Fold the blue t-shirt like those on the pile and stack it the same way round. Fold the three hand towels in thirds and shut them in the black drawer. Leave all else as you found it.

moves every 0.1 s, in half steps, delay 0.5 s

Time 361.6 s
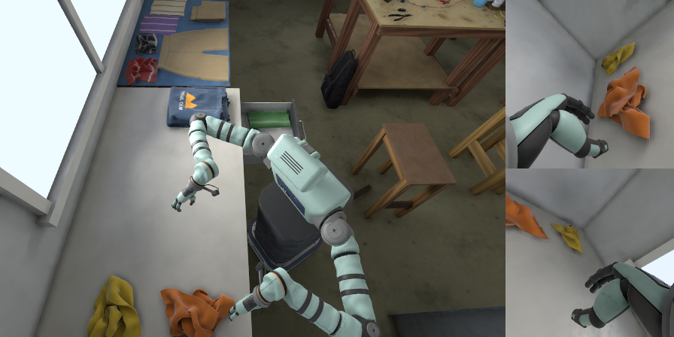C558 R447744355488599492418485444040t513513604i518566605m503566605e455715445 L507743264489599493582513556039t513487605i518435605m503435605e597715249

E510477
E516461
E516459
hold
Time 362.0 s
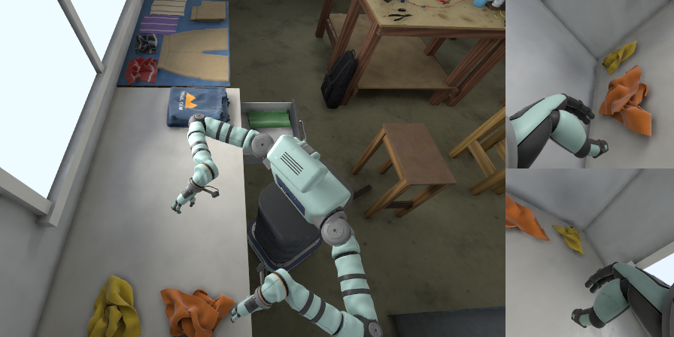C558 R447744354488599492419485444040t513513604i518566605m503566605e454715443 L508743264489599493581513557039t513487605i518435605m503435605e599715249

hold
hold
hold
hold
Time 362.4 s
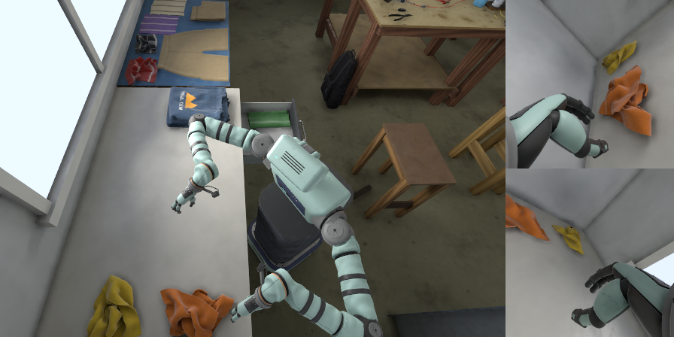C558 R447744354488599492419485444040t513513604i518566605m503566605e454715444 L507743264489599493581513557039t513487605i518435605m503435605e599715249

hold
hold
R499502483500494500500t500501500i500499500 L496500502499498501500t500497500i500501500
R496508463500486500500t500507500i500496500m500498500 L489504503497494503500t500493499i500503500m500501500
R494512453499482501500t500502500i500498500 L486506503497492503500t500499500i500502500m500502500
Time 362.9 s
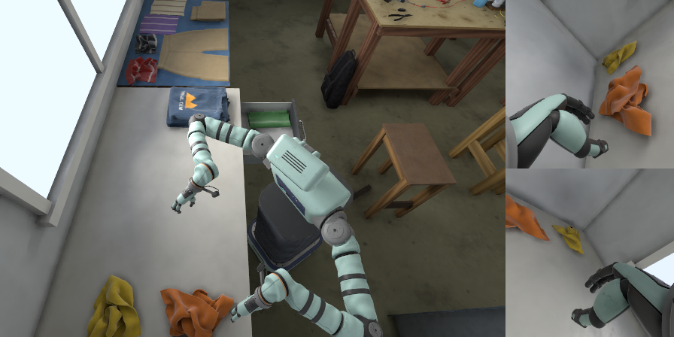C558 R447744354488599492419485444040t513513604i518566605m503566605e454715444 L507743264489599493581513557039t513487605i518435605m503435605e599715249

R493512452499480501500t500506500i500496500m500497500 L486506506497494503500
R494512451499480501500t500498500i500501500m500499500 L485506508497494503500
R497514448497478500500i500501500 L485506508497492503500
R497516445497478500500m500501500 L483506506496490504500
R495516444499478501500 L483506506496492504500
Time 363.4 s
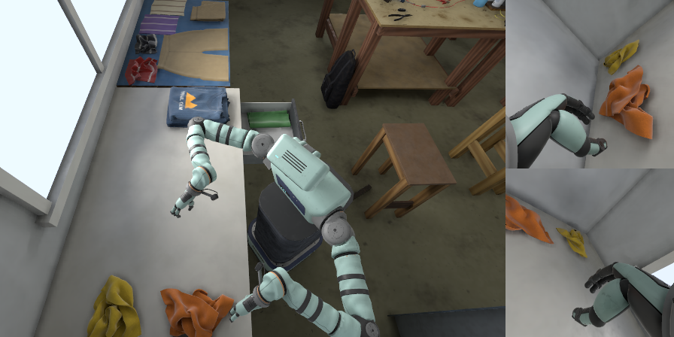C558 R446746349489599491423486438035t513517604i518563605m503565605e453718440 L506744264488599492579515559034t513483604i518436605m503435605e597716249

R494516442499476501500 L482506505497492503500
R495516441499476501500 L482510505497490503500
R492516438497476500500 L480510506496490504500
R491516437497476500500 L480508506496492504500
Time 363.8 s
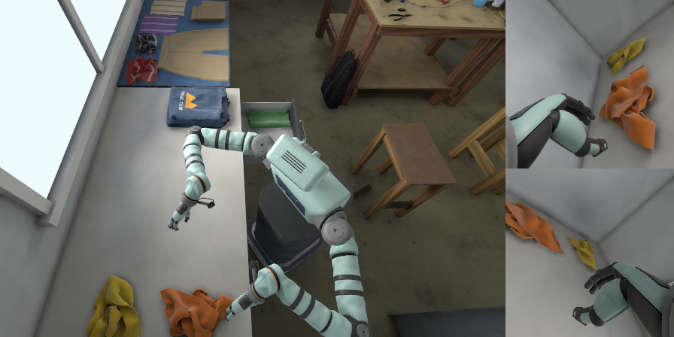C558 R444750337490599489434485427035t513516604i518563605m503563605e451724433 L502746265487598489576517563036t513485605i518437605m503436605e592719249

R491514437499474501500 L480506506496492504500
R491514437497476503500 L483508506496492504500
R492514438496476502500 L483508506496492504500
R491514442497476500500 L482508508497490503500
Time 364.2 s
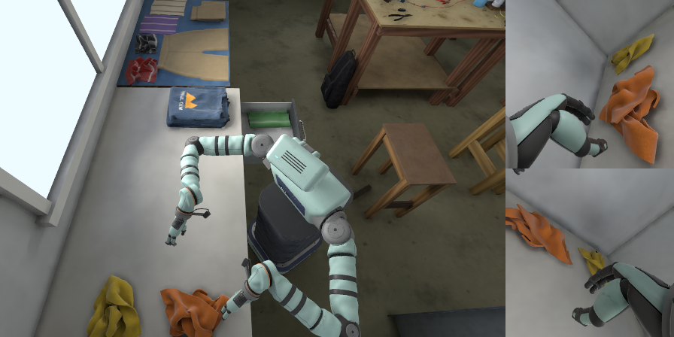C558 R443754324492599488448485416036t513515604i518564605m503564605e451730423 L497749266485598485571521568036t513485605i518437605m503436605e585721249

R491514442499478501500 L482508508497490503500
R493516444499480501500 L482508508496492504500
R494514445499480501500 L485508508496494504500
R494510448496480502500 L486506506497494503500
